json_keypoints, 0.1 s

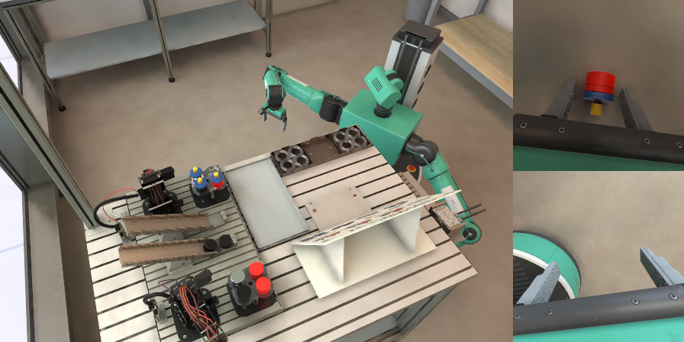R 294 -448 523, -1 -1 -100, 0 -100 1, 110. L 371 477 25, -39 49 -78, 78 62 -1, 59. Base. Camera 1457 374 1926, -48 -39 -78, -62 79 -1
{"right": {"points": [295.8, -446.8, 642.9, 294.5, -382.7, 522.4, 294.5, -512.7, 523.4]}, "left": {"points": [417.7, 418.6, 118.8, 402.0, 501.5, 24.7, 339.8, 452.4, 25.1]}, "base": [0.0, 0.0, 0.000]}

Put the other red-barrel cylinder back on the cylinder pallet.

{"right": {"points": [295.8, -446.6, 642.9, 294.5, -382.8, 522.3, 294.5, -512.7, 523.5]}, "left": {"points": [416.6, 420.9, 116.2, 401.3, 503.8, 22.0, 339.1, 454.8, 22.3]}, "base": [0.0, 0.1, 0.000]}
